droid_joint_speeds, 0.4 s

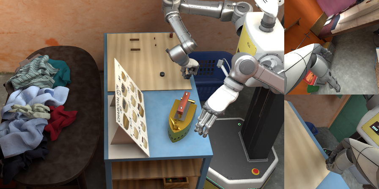R joints 84 37 -79 125 122 -91 -103, 378 -65 73, 1 1 -100, -90 -43 -1, 10, tips 16 32 134, 18 69 136, 7 48 68, -11 46 60. L joints 55 117 -25 109 91 -91 57, 460 602 467, 0 0 -100, -77 -64 0, 104, tips 9 10 133, 25 -112 135, 7 -113 135, -11 -113 131. Torso joints 630. Base. Camera 797 1433 1446, -8 -70 -71, -100 8 3

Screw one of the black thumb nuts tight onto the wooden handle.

[0.32, -0.31, 0.21, -0.40, 0.34, -0.18, -0.01, 1.00, 0.003, -0.001, 0.000, 0.000, 0.000, 0.000, 0.000, 0.000, 0.000, 0.000, 0.000, 0.000, 0.00, 0.01, -0.01, 0.01, 0.00, 0.01, 0.00, 0.00, 0.000, 0.000, 0.000, 0.000, 0.000, 0.000, 0.000, 0.000, 0.000, 0.000, 0.000, 0.000, 0.003, 0.000, 0.000, 0.000]
